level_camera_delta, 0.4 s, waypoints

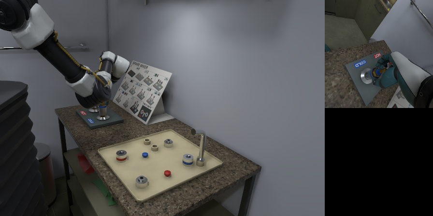R -285 397 1091, 1 100 0, -91 1 40, 36, tips 16 21 124, 24 73 125, 6 72 126, -10 40 66, -21 39 60. Base. Camera 512, 2 36 93, 100 -5 0

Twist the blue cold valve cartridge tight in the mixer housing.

R500499501500458501486t500506500i500492500m500491500l500500500 B500500500
